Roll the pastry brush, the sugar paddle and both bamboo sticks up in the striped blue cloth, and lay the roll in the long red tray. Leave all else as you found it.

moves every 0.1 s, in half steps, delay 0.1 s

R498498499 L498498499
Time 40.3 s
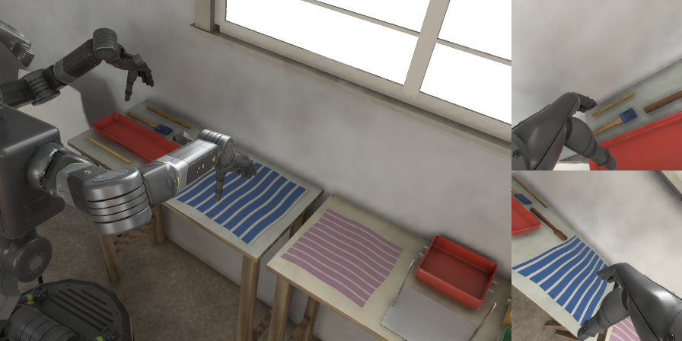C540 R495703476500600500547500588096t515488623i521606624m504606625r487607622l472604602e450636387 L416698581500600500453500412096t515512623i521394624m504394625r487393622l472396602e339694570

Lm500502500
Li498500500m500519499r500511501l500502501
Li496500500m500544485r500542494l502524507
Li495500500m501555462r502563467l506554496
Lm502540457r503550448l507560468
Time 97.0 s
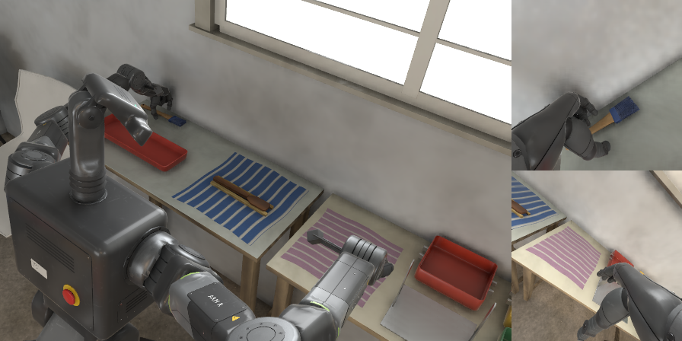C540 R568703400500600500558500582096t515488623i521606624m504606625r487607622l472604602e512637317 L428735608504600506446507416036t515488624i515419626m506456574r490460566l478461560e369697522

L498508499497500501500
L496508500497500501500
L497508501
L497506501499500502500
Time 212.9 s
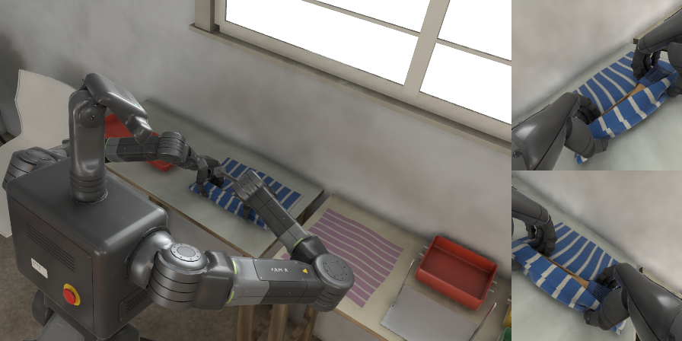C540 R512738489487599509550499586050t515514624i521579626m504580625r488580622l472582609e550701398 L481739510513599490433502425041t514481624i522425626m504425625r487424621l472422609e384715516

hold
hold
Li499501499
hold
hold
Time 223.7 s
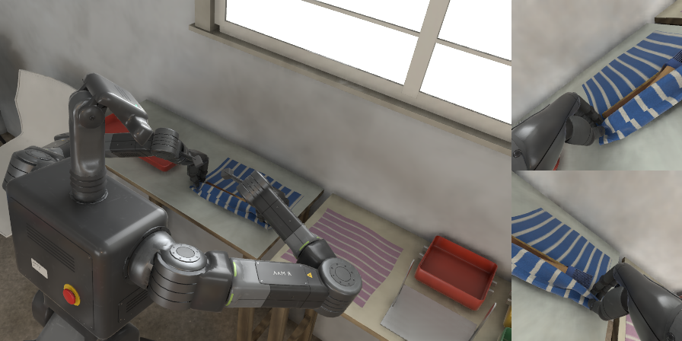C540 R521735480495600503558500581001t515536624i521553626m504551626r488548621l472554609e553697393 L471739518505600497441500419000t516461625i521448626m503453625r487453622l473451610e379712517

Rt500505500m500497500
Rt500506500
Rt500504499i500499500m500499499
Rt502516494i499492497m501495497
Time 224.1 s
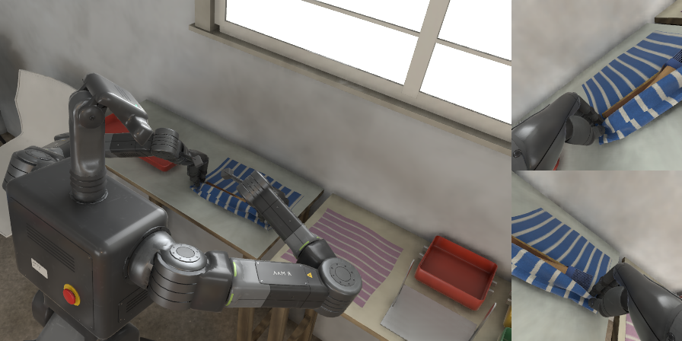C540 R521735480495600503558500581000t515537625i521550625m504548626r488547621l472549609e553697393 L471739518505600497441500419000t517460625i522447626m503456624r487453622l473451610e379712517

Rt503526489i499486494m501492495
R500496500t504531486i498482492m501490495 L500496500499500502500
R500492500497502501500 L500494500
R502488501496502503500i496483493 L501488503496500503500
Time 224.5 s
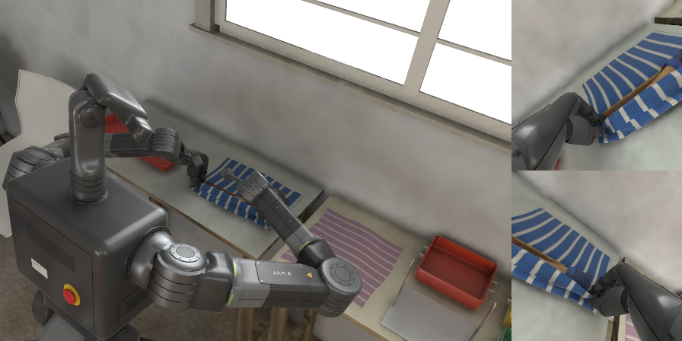C540 R521735480495600503558500581000t516540625i524550626m504548626r488547621l472549609e553697393 L470739518504600496441500419000t517460625i522448626m503456624r487453622l473451610e379712517

R504486502494500503500t503530486 L499486502495500504500
R506486501494500503500i498482492 L501484503495500504500
R504486500494500503500 L501486503495500504500
R502486501495500504500e502486508 L501486503495500504500
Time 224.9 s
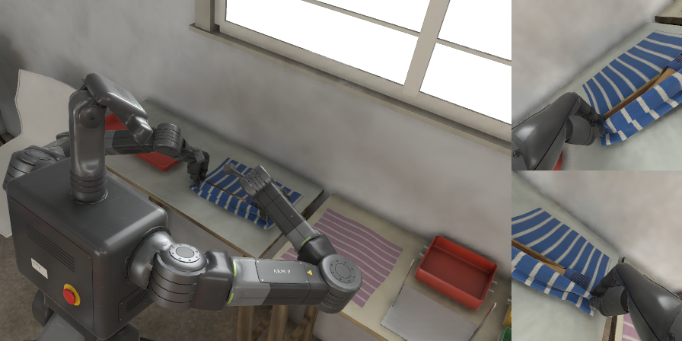C540 R522733481494600500559504581000t514540625i519551626m504548626r488547621l472549609e553696394 L471737518502600494441496419000t517460625i522448626m503456624r487453622l473451610e381711518

R502488501495500504500 L502488501495500504500e510486507
R502490501496500503500 L502490501496500503500
hold
R500496500 L498496499
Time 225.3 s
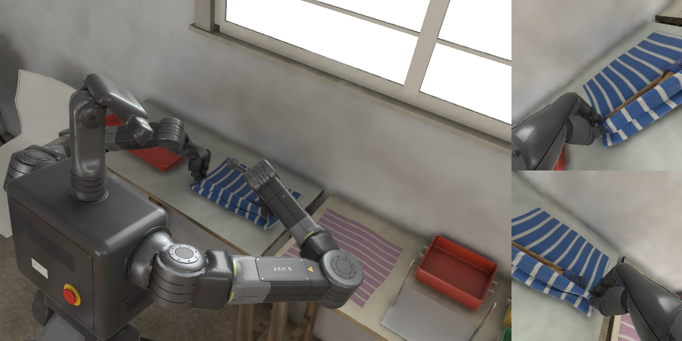C540 R523731481491600497559508580000t515540625i520551626m504548626r488547621l472549609e553693395 L471735519499600491442492419000t517460625i522448626m503456624r487453622l473451610e383708519

hold
hold
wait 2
R500496500497500501500 L500498500499500502500
R499494502496500503500 L499496502496500503500
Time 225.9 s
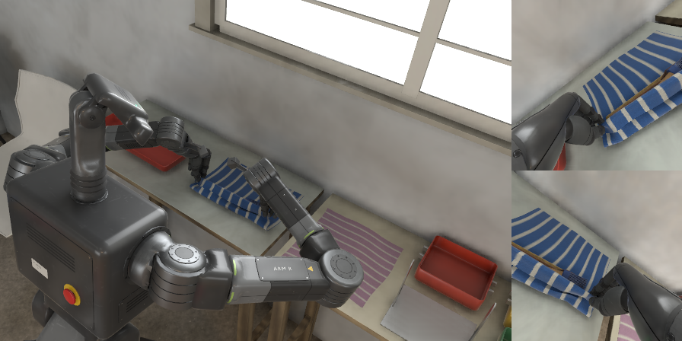C540 R523731481491600496559508580000t515540625i520551626m504548626r488547621l472549609e553693396 L471735519499600490442492419000t517460625i522448626m503456624r487453622l473451610e383708519

R503490504495500504500 L500492504494500503500
R504488505493500505500 L501488507493500505500
R506486506490500506500 L504488509492500507500
R505488507489500508500 L504488509489500508500
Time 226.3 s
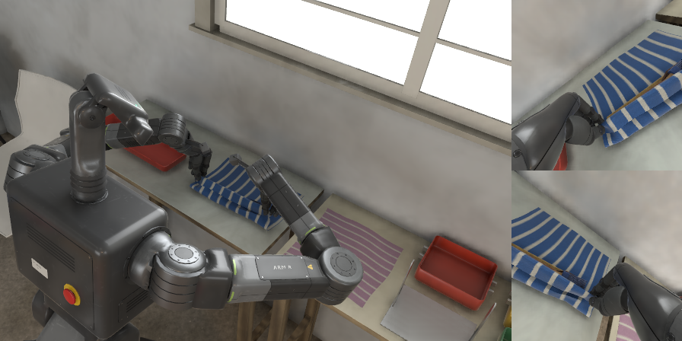C540 R523730482488599493558513580000t515540625i520551626m504548626r488547621l472549609e553693397 L471734520497599487442487420000t517460625i522448626m503456624r487453622l473451610e384707519

R507490508489500508500 L503490511489500508500
R506492510489500508500 L503492511489500508500
R508494511489500508500 L504496509489500508500
R508498511491500509500 L505498507489500508500
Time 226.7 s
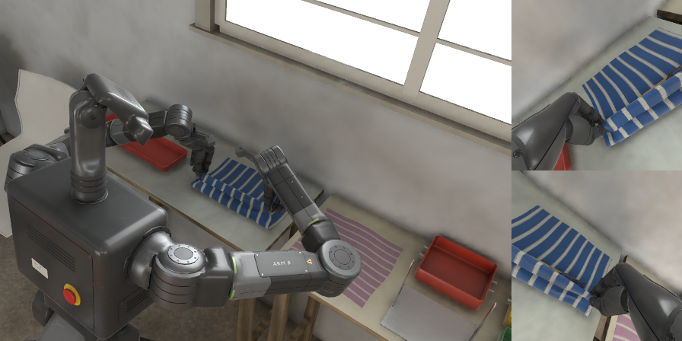C540 R525728483483597485558522579000t515540625i520551626m504548626r488547621l472549609e553691401 L472732521491597479443478421000t517460625i522448626m503456624r487453622l473451610e388705520

R508500511492500507500 L507498508490500506500
R508502511490500506500 L506498510492500507500
R508502511489500508500 L506500510491500509500
R508502511489500508500 L506502510489500508500
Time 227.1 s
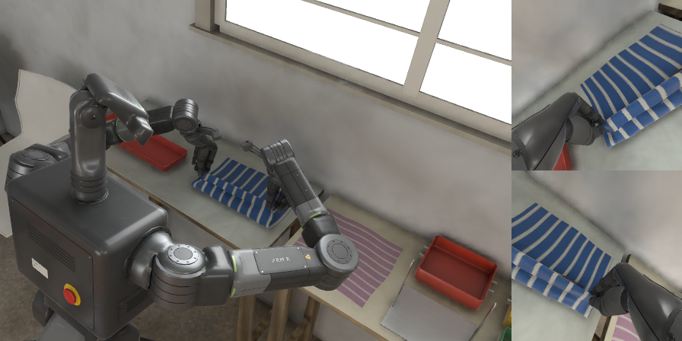C540 R526728486478595479556530577000t515540625i520551626m504548626r488547621l472549609e551691404 L474732523486595472444470423000t517460625i522448626m503456624r487453622l473451610e391704520

R509500509492500507500 L506502510490500506500
R507498508492500507500 L505500507493500505500
R504498505493500505500 L504500505494500506500
R503498504 L503500504495500504500
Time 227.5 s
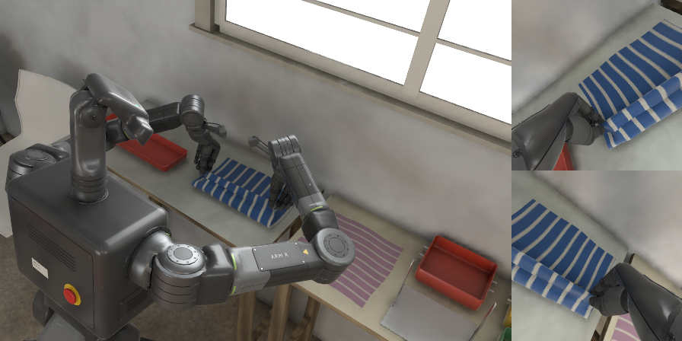C540 R528729488473592472554539575000t515540625i520551626m504548626r488547621l472549609e550690408 L475733525482592466446462425000t517460625i523448626m503456624r487453622l473451610e395703520

R501500503497500501500
R500498500
hold
hold
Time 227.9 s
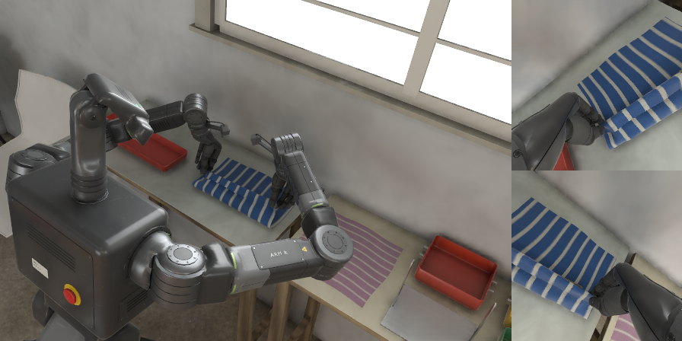C540 R528729488472591470554541574000t515540625i520551626m504548626r488547621l472549609e550690410 L475733525480591464446459426000t517460625i523448626m503456624r487453622l473451610e396703520

hold
hold
hold
hold
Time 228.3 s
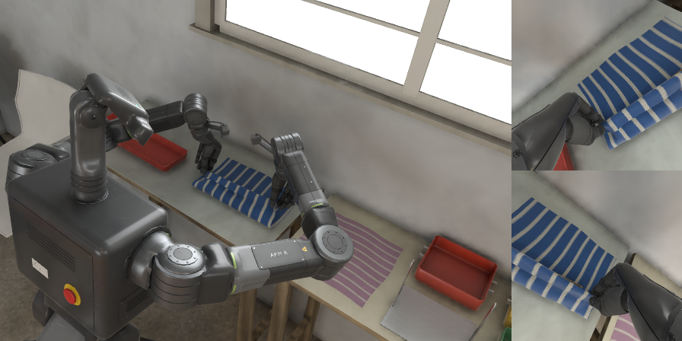C540 R528729488472591470554541574000t515540625i520551626m504548626r488547621l472549609e550690410 L475733525480591464446459426000t517460625i523448626m503456624r487453622l473451610e396703520

hold
hold
hold
hold
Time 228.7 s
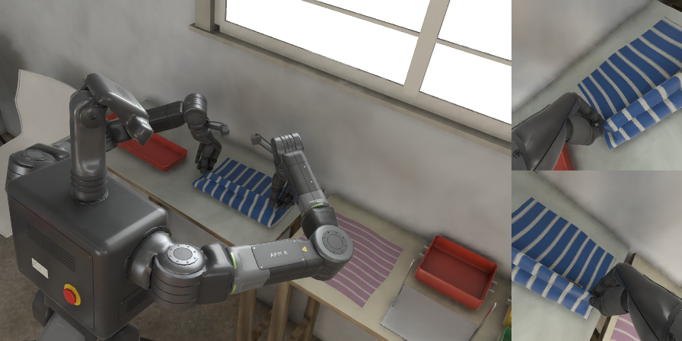C540 R528729488472591470554541574000t515540625i520551626m504548626r488547621l472549609e550690410 L475733525480591464446459426000t517460625i523448626m503456624r487453622l473451610e396703520

hold
hold
hold
hold
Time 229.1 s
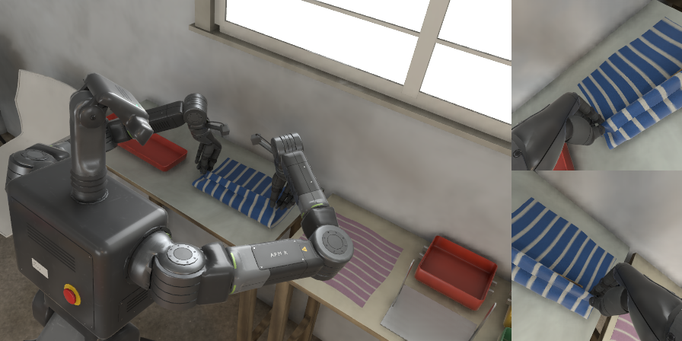C540 R528729488472591470554541574000t515540625i520551626m504548626r488547621l472549609e550690410 L475733525480591464446459426000t517460625i523448626m503456624r487453622l473451610e396703520

hold
hold
hold
hold
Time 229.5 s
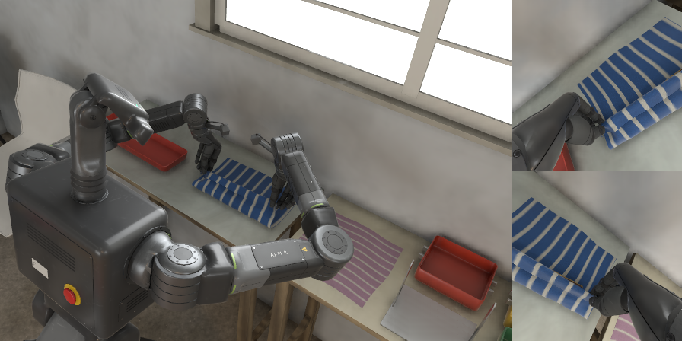C540 R528729488472591470554541574000t515540625i520551626m504548626r488547621l472549609e550690410 L475733525480591464446459426000t517460625i523448626m503456624r487453622l473451610e396703520

hold
hold
hold
hold
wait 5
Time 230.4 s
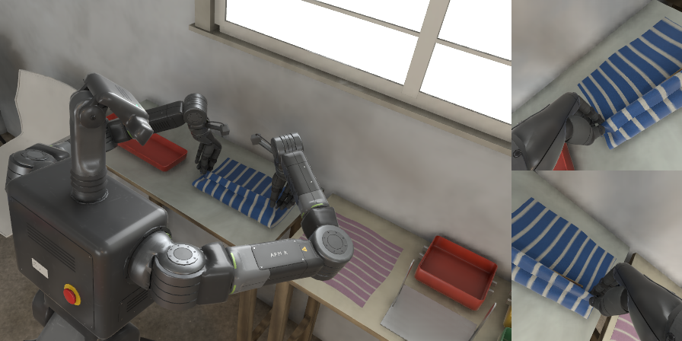C540 R528729488472591470554541574000t515540625i520551626m504548626r488547621l472549609e550690410 L475733525480591464446459426000t517460625i523448626m503456624r487453622l473451610e396703520

hold
hold
hold
hold
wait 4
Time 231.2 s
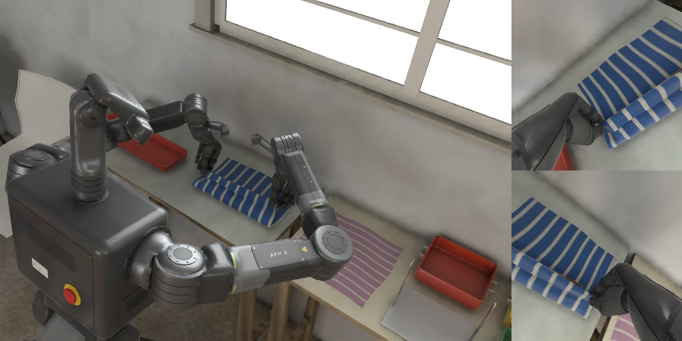C540 R528729488472591470554541574000t515540625i520551626m504548626r488547621l472549609e550690410 L475733525480591464446459426000t517460625i523448626m503456624r487453622l473451610e396703520

hold
hold
hold
hold
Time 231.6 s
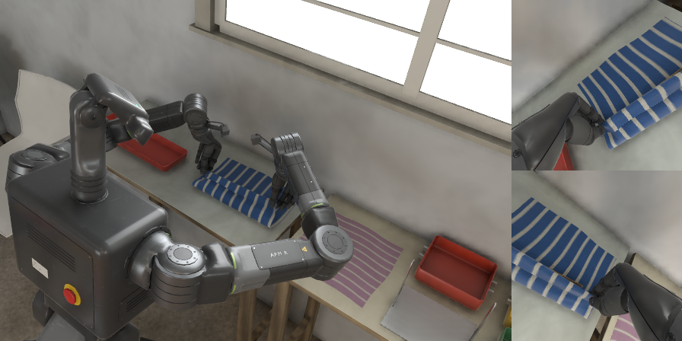C540 R528729488472591470554541574000t515540625i520551626m504548626r488547621l472549609e550690410 L475733525480591464446459426000t517460625i523448626m503456624r487453622l473451610e396703520

hold
hold
hold
hold
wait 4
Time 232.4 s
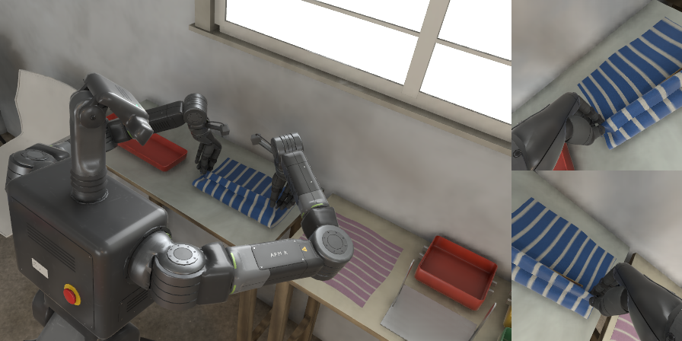C540 R528729488472591470554541574000t515540625i520551626m504548626r488547621l472549609e550690410 L475733525480591464446459426000t517460625i523448626m503456624r487453622l473451610e396703520

hold
hold
hold
hold
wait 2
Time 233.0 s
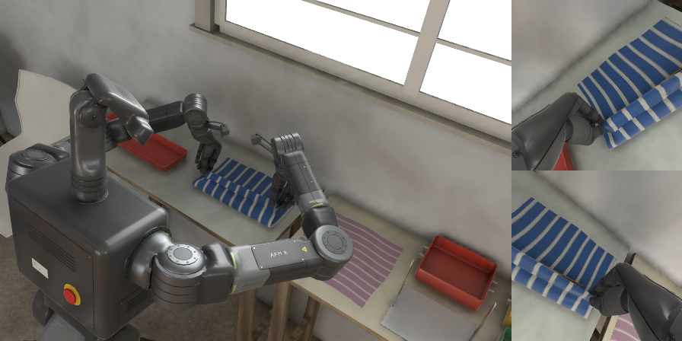C540 R528729488472591470554541574000t515540625i520551626m504548626r488547621l472549609e550690410 L475733525480591464446459426000t517460625i523448626m503456624r487453622l473451610e396703520

hold
hold
hold
hold
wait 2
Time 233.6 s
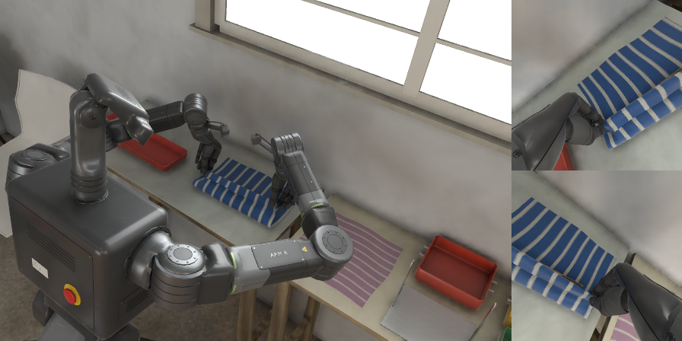C540 R528729488472591470554541574000t515540625i520551626m504548626r488547621l472549609e550690410 L475733525480591464446459426000t517460625i523448626m503456624r487453622l473451610e396703520

hold
hold
hold
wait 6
R500500500 L498502499
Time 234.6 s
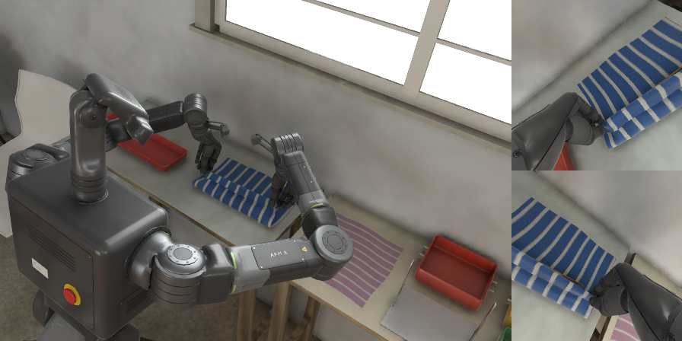C540 R528729488472591470554541574000t515540625i520551626m504548626r488547621l472549609e550690410 L475733525480591464446459426000t517460625i523448626m503456624r487453622l473451610e396703520

R504504502 L500504500
R504508505 L499508502
R504508505503500499500 L501508503
R504508505 L501508503
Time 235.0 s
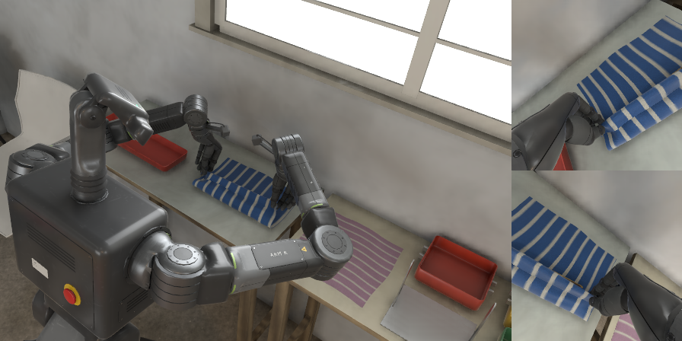C540 R529730489472591470554541574000t515540625i520551626m504548626r488547621l472549609e549690410 L476734526480591464446459426000t517460625i523448626m503456624r487453622l473451610e396703520

R505508503 L501508503501498498500
R505508503 L501506503
R505508503 L501506503
hold
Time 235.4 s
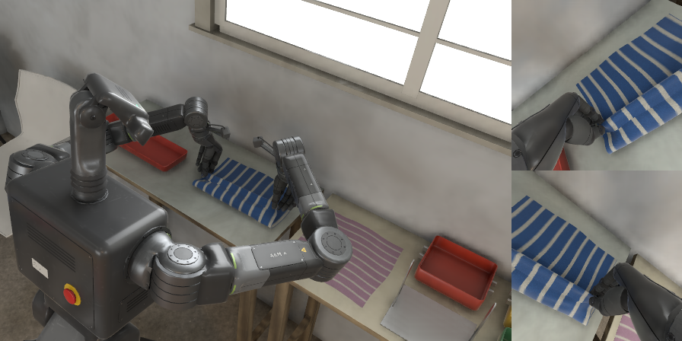C540 R530732490472591471554540574000t515540625i520551626m504548626r488547621l472549609e549691410 L476736526481591464447460426000t517460625i523448626m503456624r487453622l473451610e396704520

hold
hold
hold
hold
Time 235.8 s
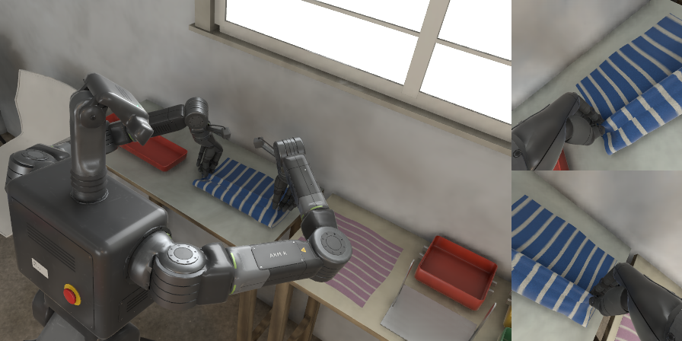C540 R530733490472591471554540574000t515540625i520551626m504548626r488547621l472549609e549692410 L476736527481591464447460426000t517460625i523448626m503456624r487453622l473451610e396704519

hold
R498496499501500498500 L498496499
R498494499t503522490i499488495m500496496r499504501l499504501 L500494500503500499500t501478490i497513494m501500499r500496500l499496500
R499492502504498497500t501503497i500503500m500509499r499512501l499510501 L500492500504500497500t499497497i499496500m500487501r499486501l498488501
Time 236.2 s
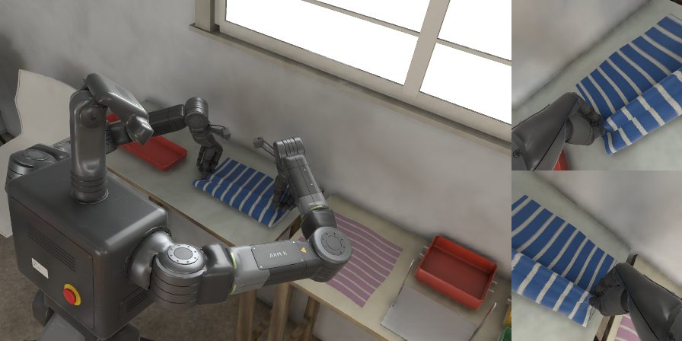C540 R530733491472592471554540574000t515540625i520551626m504548626r488547621l472549609e549692410 L476736527481591464447460426000t517460625i522447626m503456624r487453622l473451610e396704519

R499492502506498497500t500487500i501516500m500516500r499524502l500520500 L500492500505500496500t499514499i499486499m499477502r498476502l499481500
R499492502506500497500t500482500i501518500m500520500r500517500l500518500 L499492502505500496500t498519501i500484499m500477502r500484500l501482500
R499492502505500496500t500482501i501517499r501511499l501510499 L500492500505502496500t499519501i500485498m501484500r502492499l501489499
R499494502504500497500t500492500i500507499l501506499 L500492500504502497500t499508501i500494500m501494500r502496499l501494499
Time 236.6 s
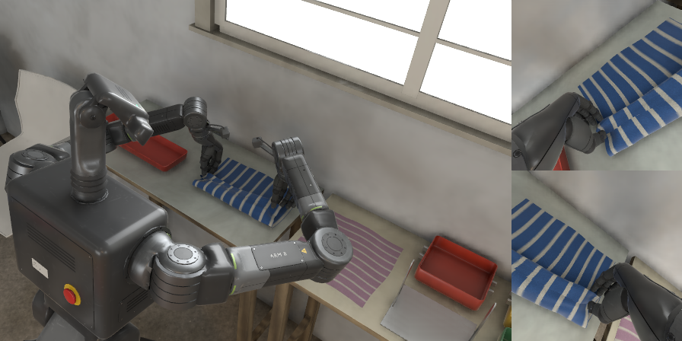C540 R530732491474593474555536575024t515528624i521567626m504566625r487568622l471569610e550692409 L477735527483593467446463424025t515472624i521433626m503433626r486432623l472431610e396704520

R499494502504500497500 L500492500504500497500t500502500i500499500
R497496501i500499500 Ll500499500
Lm500501500
hold
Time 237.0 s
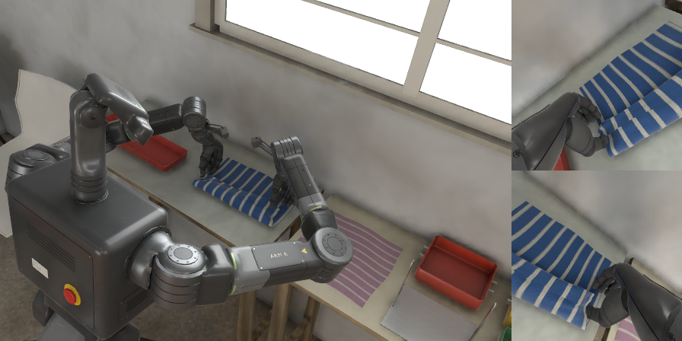C540 R530731492476594476555534576033t515523624i521571625m504571625r487571622l472573609e550691409 L477734527484594469445466424033t515477624i521429625m504429626r488429622l472427609e395704520

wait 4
R500492500503500499500 L500490500502500496500
R501484503505500498500 L501482503505502496500
R505472507512500495500 L504468505506502492500
R507468513515498492500 L511462506511502488500
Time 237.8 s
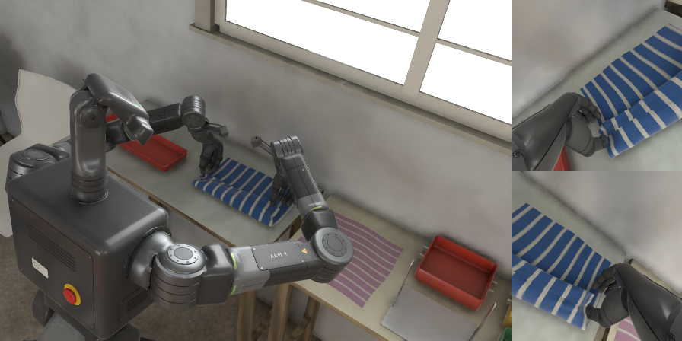C540 R531730492476594477555533577033t515523624i521570625m504571625r487571622l472573609e550691409 L477733528486594470444467424032t515477624i521429625m504430625r488429622l472427609e395704520

R507474524518498491500e503490499 L525466513514502482500
R507484538522498489500e500496504 L539476521517502482500
R505496550524498488500e495506509 L551488527517504480500
R503504554526496489500 L556498527517504480500
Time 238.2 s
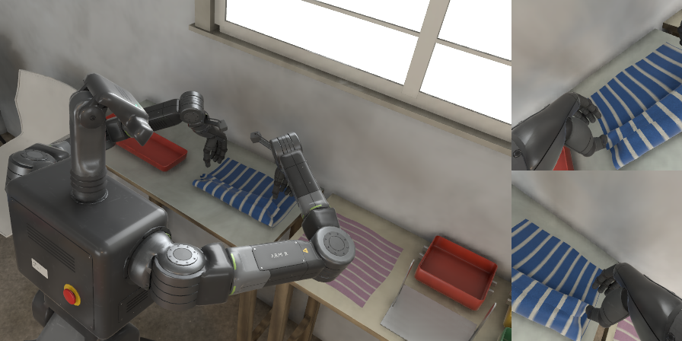C540 R532726497482598489556520581033t515523624i521570625m504571625r487571622l472573609e550690409 L482727531495598479440480422032t515477624i521429625m504430625r488429622l472427609e395702520

R502508551523496492500 L550502524517502482500
R504506540518498491500 L542502520513502484500
R500502530514500494500 L528500515509502487500
R499502520509500496500 L520500509507500490500
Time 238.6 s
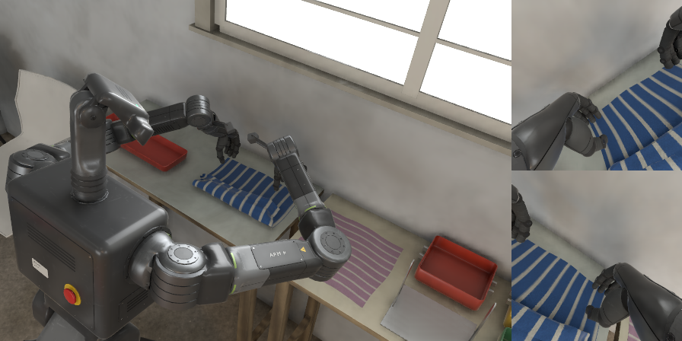C540 R534727508488599503555504584033t515523624i521570625m504571625r487571622l472573609e549692411 L493727537506599489437495422032t515477624i521429625m504430625r488429622l472427609e399703519

L510498503
hold
hold
L498498499
hold
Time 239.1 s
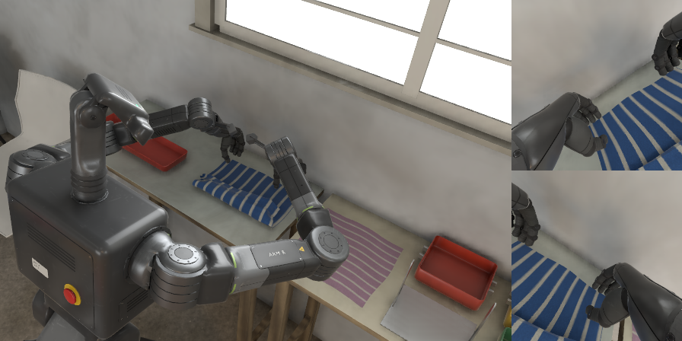C540 R534728511490599507555500584033t515523624i521570625m504571625r487571622l472573609e548693412 L496728538510599493437501422032t515477624i521429625m504430625r488429622l472427609e400704519

hold
R500496500502496501500t500502500i500499500m500499500r500499500l500498500 L498498499500504500500t500498500i500501500m500501500r500502500l500501500
R500496500503494499500t501512498i500494499m500497499 L500498500500508500500t501490498i500505499m500503499
R503498499501488498500t500503500i500499500m500499500 L499498502503512499500t500497500i500502500m500501500
R504500497501484498500t501512497i500494499m500496499 L499498502503516499500t501491498i500505499m500503499e491494504
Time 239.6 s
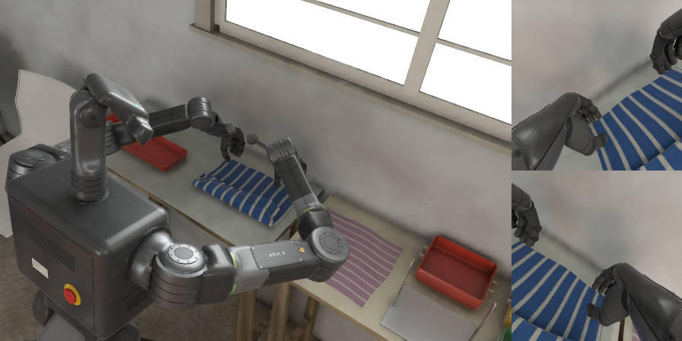C540 R534727511490599508552499585024t516529623i521567625m504569625r487570622l472571609e548693411 L496728538510599492435501424025t516471623i521432625m504432625r488431622l472428609e399704519

R505500498501478498500t499495501i500502500m500500501 L498500504503522499500t499504501i500499500m500499500e488492505
R505500498502474496500 L500500504503526499500
R505498498502470496500i500503501 L498500504503530499500i500497501
R506500497502468496500i500501501m500501500 L498500504503532499500
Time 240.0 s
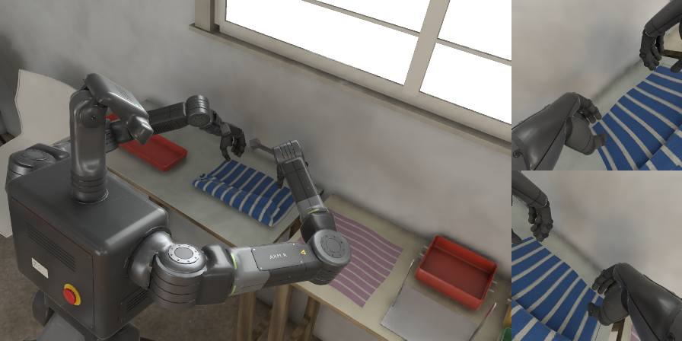C540 R535728511491599507538498592027t515527624i521568625m504568626r487570622l472571609e549693409 L496728539509599493424502435027t515473624i521432625m504431625r488431622l472428609e397703520

R506500497502466496500 L498500504504532500500t500501500
R505500498502468496500 L498500504504532500500
R505500498502468496500 L498498504505532498500
R505500498502468496500 L498500504504532497500
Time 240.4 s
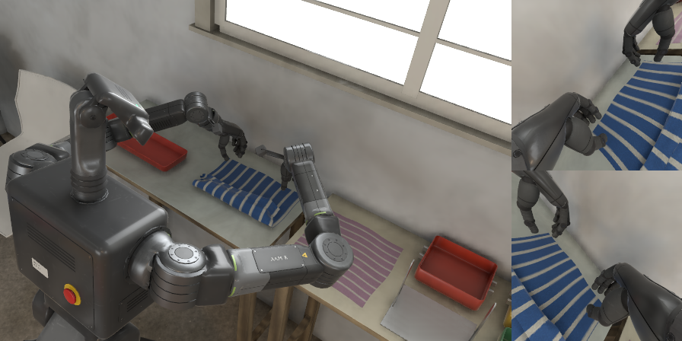C540 R537728511492599506517496599029t515525624i521569626m504569625r487570622l472571609e550694407 L496729540507600494411503454029t515475624i521431626m504431625r488431622l472428609e396703520

R506500497502468496500 L498502504503532499500
R505498498502468496500e501494503 L497502505503532499500
R505498498502468496500 L497500505504532500500
R507498499502466496500 L497500505504534500500
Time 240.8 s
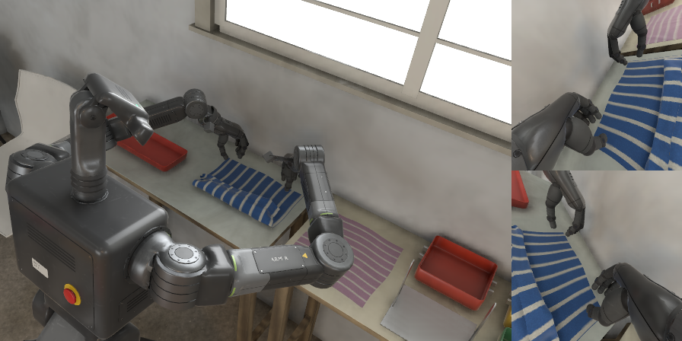C540 R538729511493600505494495600029t515525624i521569626m504569625r487570622l472571609e550694407 L496729541507600495403505475029t515475624i521431626m504431625r488431622l472428609e396702520

R507502499502466496500 L499502506503534499500
R509504500502468496500 L501506507503532499500
R509508500500468496500 L500508509503532499500
R511508501500468496500 L499508511504532500500
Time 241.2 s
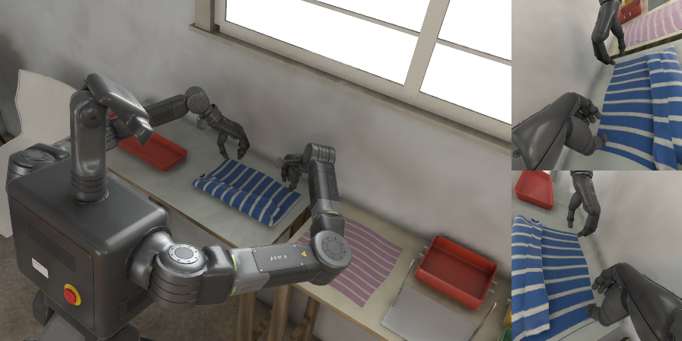C540 R540730511494600504472494596029t515525624i521569626m504569625r487570622l472571609e549694409 L496731543506600496400505497029t515475624i521431626m504431625r488431622l472428609e398702520

R512508502500466496500 L499508511503532499500
R512508504501466498500 L502508508502532501500
R512508502501468498500 L502508510502532501500
R511508501501468498500 L502506510504534500500
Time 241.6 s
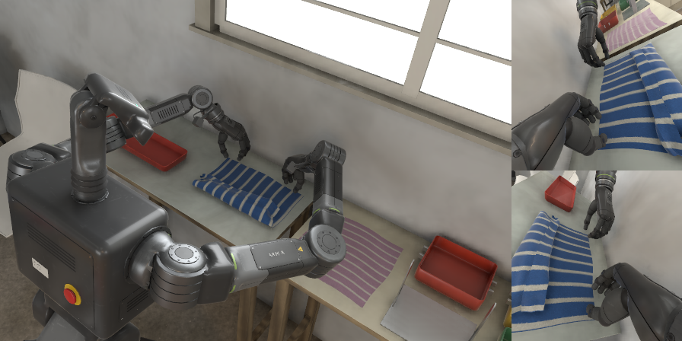C540 R543732512495600503451495587029t515525624i521568626m504569625r487570622l472571609e547694414 L496733545504600496402505519029t515475624i521431626m504431625r488431622l472428609e403701520

R511508501500468496500 L499506511504532500500
R508506502500470496500 L497508510504530500500
R505510503499478497500 L498512508502522501500
R502514501501486498500 L498518504502514501500
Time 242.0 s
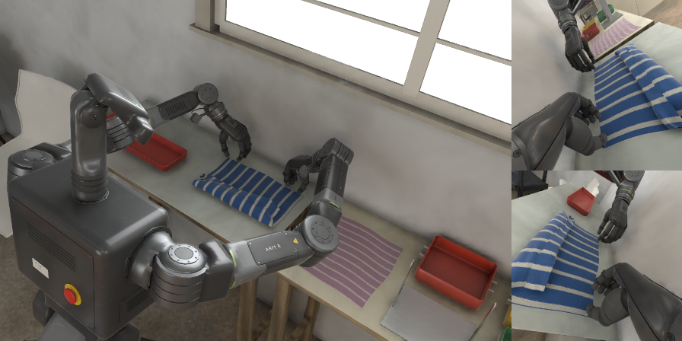C540 R545734512497600503434496575029t515525624i521568626m504569625r487570622l472571609e543694421 L496735548504600498408504540029t515475624i521431626m504431625r488431622l472428609e410698518

R500518500 L498518499
R501516498 L499514497
L499508497
R498500499
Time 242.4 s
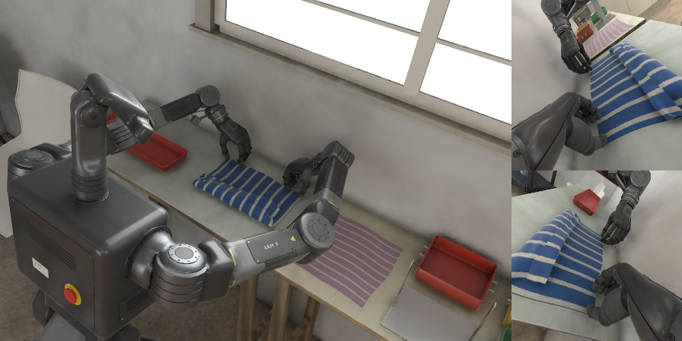C540 R546737513497600503430496572029t515525624i521568626m504569625r487570622l472571609e542694423 L496738548503600498410504544029t515475624i521431626m504431625r488431622l472428609e413698517

hold
hold
hold
R496500495 L496500495
R493504492 L494502494
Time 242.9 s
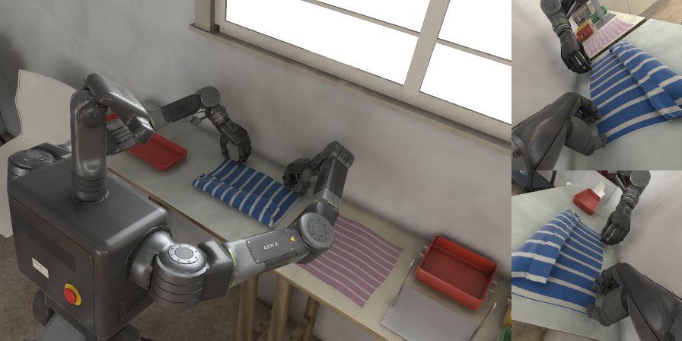C540 R546738513497600503431496572029t515525624i521568626m504569625r487570622l472571609e541695423 L496739548503600498410504544029t515475624i521431626m504431625r488431622l472428609e413698517

L494502494
hold
hold
hold
hold
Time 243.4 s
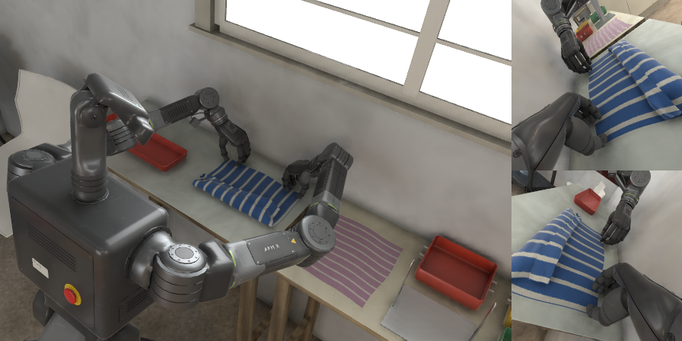C540 R545738512497600503431496572029t515525624i521568626m504569625r487570622l472571609e542695422 L496739547503600498410504544029t515475624i521431626m504431625r488431622l472428609e412699517

Lt500501500
hold
R497500496
R497502496 L499500497
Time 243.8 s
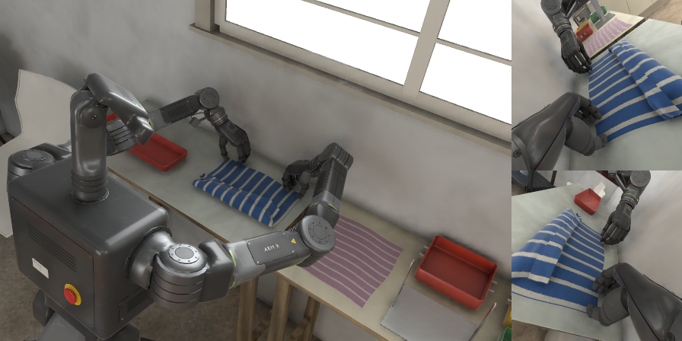C540 R545738512497600503431496572029t515525624i521568626m504569625r487570622l472571609e542695422 L496739547503600498410504544029t515475624i521431626m504431625r488431622l472428609e412699517

R499504497 L499502497
R498502499 L498504499
R498504499 L496506498t501500501
R498506499
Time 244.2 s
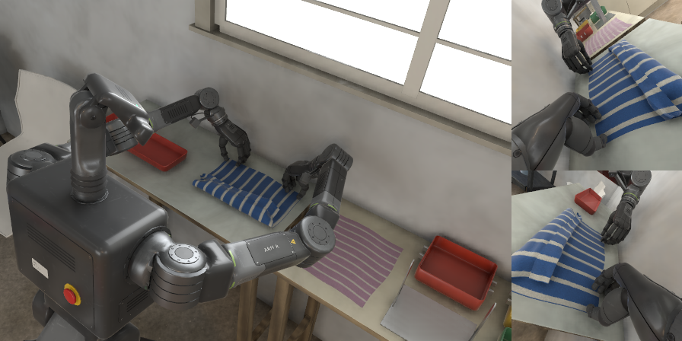C540 R545739512497600503431496572029t515525624i521568626m504569625r487570622l472571609e542696422 L496739547503600498410504544029t515475624i521431626m504431625r488431622l472428609e412699517

hold
L498506499
hold
Rt501499501
Lt501501500
